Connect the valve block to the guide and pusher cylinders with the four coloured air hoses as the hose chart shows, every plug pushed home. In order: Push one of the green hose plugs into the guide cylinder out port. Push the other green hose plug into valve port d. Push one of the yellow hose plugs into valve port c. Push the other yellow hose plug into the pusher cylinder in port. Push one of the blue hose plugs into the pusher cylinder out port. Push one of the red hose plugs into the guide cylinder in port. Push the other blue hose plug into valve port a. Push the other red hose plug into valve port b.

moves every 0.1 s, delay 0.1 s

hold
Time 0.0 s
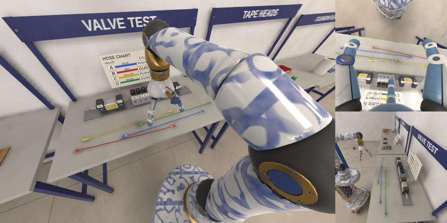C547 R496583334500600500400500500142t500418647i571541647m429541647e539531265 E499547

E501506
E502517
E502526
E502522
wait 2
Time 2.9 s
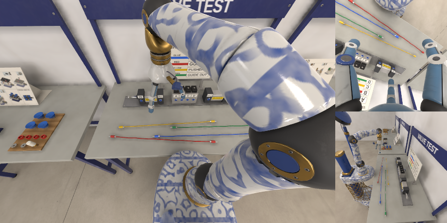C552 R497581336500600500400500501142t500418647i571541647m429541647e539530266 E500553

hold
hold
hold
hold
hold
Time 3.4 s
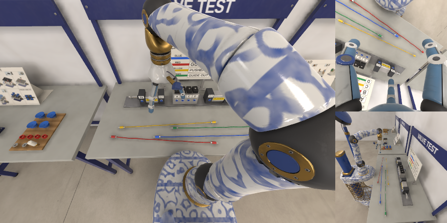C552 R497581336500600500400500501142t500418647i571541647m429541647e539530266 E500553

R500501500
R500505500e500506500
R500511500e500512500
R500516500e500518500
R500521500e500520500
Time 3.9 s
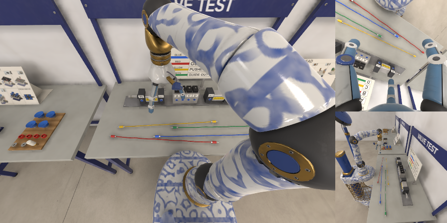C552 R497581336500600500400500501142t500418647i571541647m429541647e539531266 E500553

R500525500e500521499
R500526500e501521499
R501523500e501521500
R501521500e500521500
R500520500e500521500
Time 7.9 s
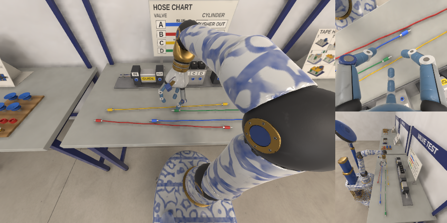C552 R508595342481597487450502587056t500459647i529516647m471517647e539530270 E500553

R507509503498519503500t500504499i492495498m508495498
R508509504498519503500t500514495i480489491m520488491
R507510504498518504500t500503499i497499499m503498499
R507510504499518504500t500502501i505503502m495503502
R507509503499518504500
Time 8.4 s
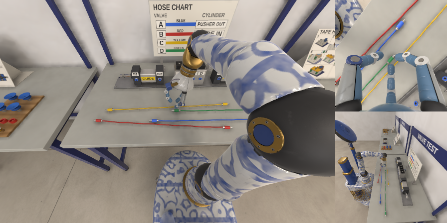C552 R511600344472595491482504598028t500473645i517510643m483509643e540530268 E500553

R506508503499516503500t500498501
R505507502500512502500
R503505501500508501500
R502502500500504501500
hold
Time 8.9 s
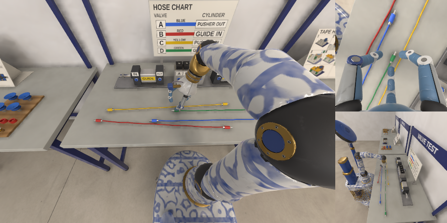C552 R514603345466594497505504600044t500470646i525515647m474515647e542530266 E500553

hold
hold
hold
R502507504t500505500i496498500m504498500
R504516508
R506525512t500502500i499499499m501499499
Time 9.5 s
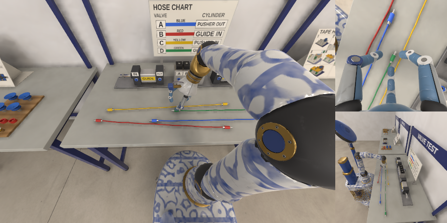C552 R514604346466594498505504600043t500471646i525514647m475515647e541530267 E500553

R507530514500499500500t500505498i491495497m509495497
R507528512t500501500i499499500m501499500
R505524509
R503519505
R501515502
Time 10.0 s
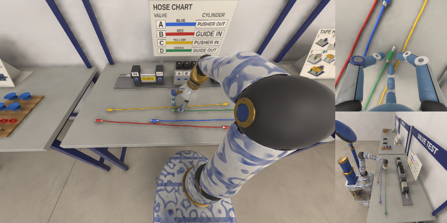C552 R517620352466594497504505600032t500475646i520512646m479512646e538531278 E500553

R501512500i501501500
R500511500
R499509499t500502500i497499500m499500502
R498506499t500505500i496497500m498501504
Rm496501504
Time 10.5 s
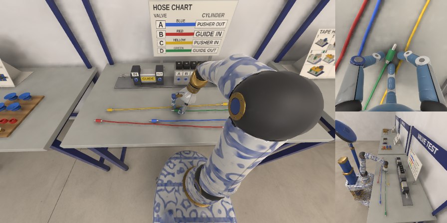C552 R518624352466594498504504600027t500476646i520512647m487509642e537531279 E500553

Rt500505500i496497500m496500504
Rt500505500i495498500m497500504
Rt500505500i495498500
Rt500505500i495498500m498500503
Rt500503500i495497500m498499503
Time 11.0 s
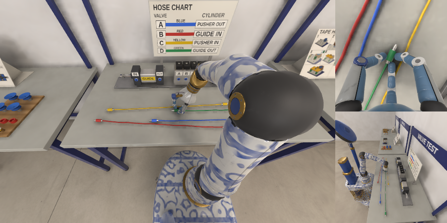C552 R518624352466594497504505600018t500480647i515509647m490508644e537531280 E500553

Rt500505498i495497497m499499501
Rt500513493i485491490m509493494
Rt500522488i476485482m518488486
Rt500524487i477484482m521486484
Rt500522488i482485485m518487485
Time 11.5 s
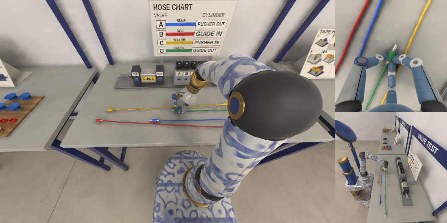C552 R518624352466594497504505600008t500482645i506507643m493506642e537531280 E500553

Ri484484486
Rm517487486
hold
hold
R499494501i485483487
R499484501
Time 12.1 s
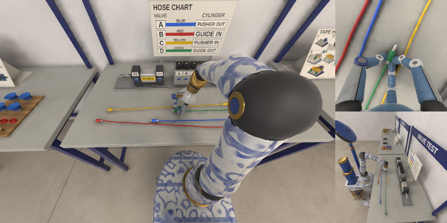C552 R518623352466594497504505600008t500482645i506507643m494506642e537531279 E500553

R499472501501502500500t500521489i488484489m514487488
R498467502501504500500t500516493i487489491m510492493
R494472505500509500500t500517492i486488489m512491491
R491480508500515500500t500519490i483487487m514490489
R490486510500518500500t500518491i485488488m513490490
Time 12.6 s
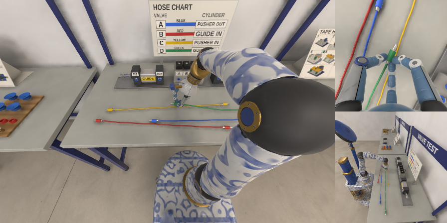C552 R515609354466594502518504598008t500482646i506507644m494506643e539530274 E500553

R490488510500518500500t500517492i486488489m512491491
R490490511500518500500t500519490i484487487m515489489
R489491511500518500500t500518491i485487488m513490490
R489492510500519500500t500517491i486488489m512491491
R489493510501519500500t500516492i488489490m511492492
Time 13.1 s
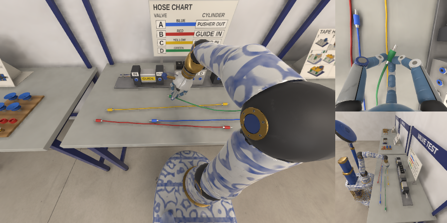C552 R510604360469594513550504587008t500482646i506507644m494506643e539530272 E500553

R489495511501518500500t500517492i486488489m512491491
R489497512501518500500t500516492i487489490m511491492
R489499511500518500500
R488499511500519500500
R488500512500519500500
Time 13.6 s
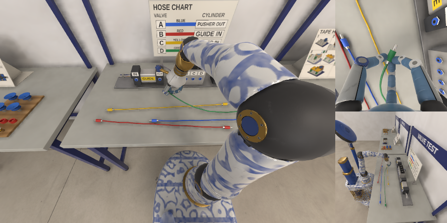C552 R504603367476594523576504565008t500482646i506507644m494506643e537530274 E500553

R488501511501518500500
R489502512501518500500
R489501512500519500500
R488501512500519499500
R488501511500519499500
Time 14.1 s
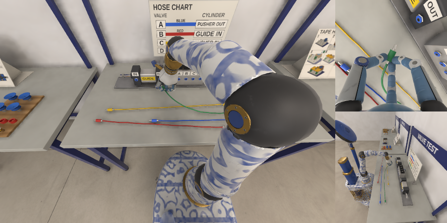C552 R498603374485594530593503536008t500482646i506507644m494506643e533531278 E500553

R488501512501518500500
R489502512501518500500
R490503513500516500500
R492505515500514500500
R495510518500511500500e484507516
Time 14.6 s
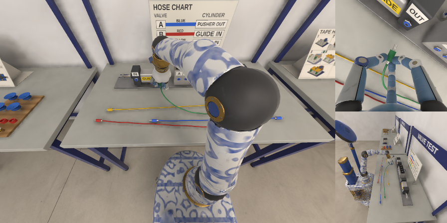C552 R493605381495594533600503505008t500482646i506507644m494506643e528533286 E500553

R497513521501509500500
R498512519501507500500
R500510515500505500500
R500506508
R500502503
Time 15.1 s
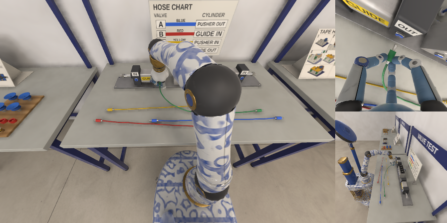C552 R492610389499594533600503494008t500482646i506507644m494506643e522537293 E500553

R500499500501500500500
hold
hold
hold
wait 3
R500499505500499500500
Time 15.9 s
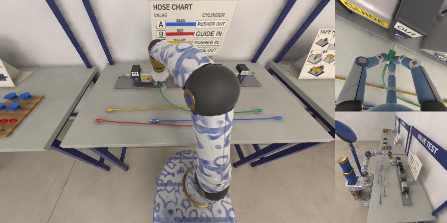C552 R492610389499594534600503494008t500482646i506507644m494506643e522536293 E500553

R500499509500498500500
R499499509
R499499507
R500499506
R500500506
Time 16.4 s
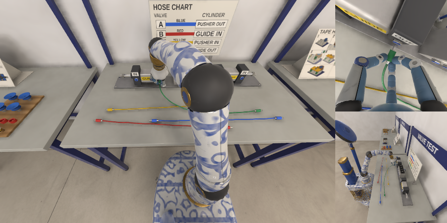C552 R492610393499594534600503496008t500482646i506507644m494506643e520538296 E500553

R500499505
R500500504
Rt500518491i485488488m514490489
R500500503t500520489i483486486m517488487
Rt500523487i481485483m519487484
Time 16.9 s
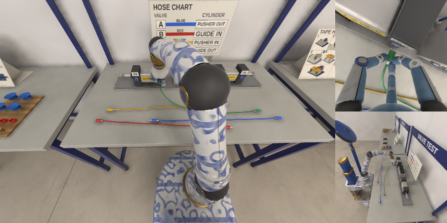C552 R492610395499594534600503496008t500482646i505507644m493506643e520539298 E500553

hold
Rt500522488
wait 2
R501501502502500500500
R501501504
R500500506502500500500
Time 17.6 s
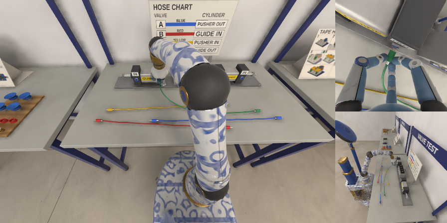C552 R492610395499594535600503496007t500483646i505507643m494506642e520538297 E500553

R500501508
R500500509
R501500511i482484484m519487485
R501500513
R501501513
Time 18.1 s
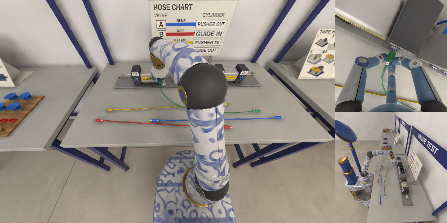C552 R492610398499593535600503497008t500483646i504508643m493506642e519540300 E500553

hold
hold
hold
hold
R501500505
R501500501
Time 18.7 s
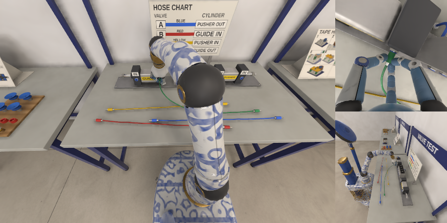C552 R491610398499594535600503497008t500483646i502508643m491506643e519540300 E500553

R501501498
R501501496
R501500496
Rt500520489i484486486m517489488
Rt500522487i482485483m519487485
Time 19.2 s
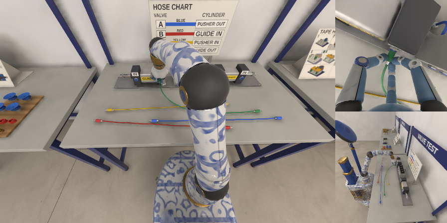C552 R492610397499593536600503496007t500483646i504507643m493506643e520539298 E500553

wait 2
Rt500512495i490492493m510493494
Rt500500501i499500500m500500501
Rt500499500i501500500m499500500
Rt500499500i501501500m499501500
Rt500499499i501501499m498501499
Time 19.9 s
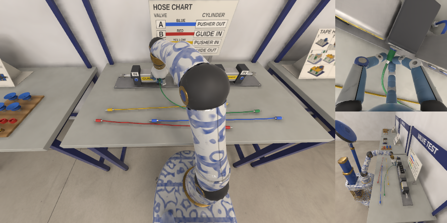C552 R492610397499593536600503496011t500480647i506508644m492507644e520539298 E500553

Rt500498499i501501499m498501499
Rm497501500
R500500500
Rt500501500i503501501m497501501
Ri508502502m495502502
Rt500501501i509501503m494502503
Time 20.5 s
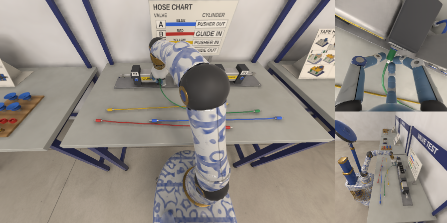C552 R492610396499593536600503496016t500478646i508509643m489508643e520539298 E500553

Rt500500501i508501503m494502503
hold
R500495498t500497500i505502501m495502501
R500487495
R503477490t500495500i505502500m495502500
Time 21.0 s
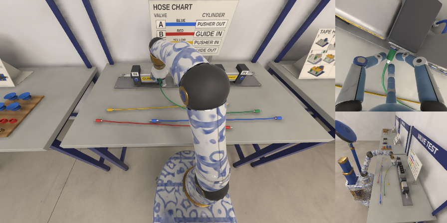C552 R492609396499593536600503496028t500478647i518511647m481511646e520538296 E500553

R509470486500502500500t500493500i507503500m493504500
R521473484500507500500
R536485484499512500500
R547496485499515500500
R551501485499516500500
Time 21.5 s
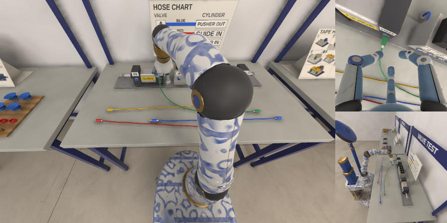C552 R503598388503593536599503484043t500471647i525514647m474515647e528533287 E500553

R551502485499517500500
R551501486499517499500
R551501486499516499500
R551501486500516500500
R550500485500517500500
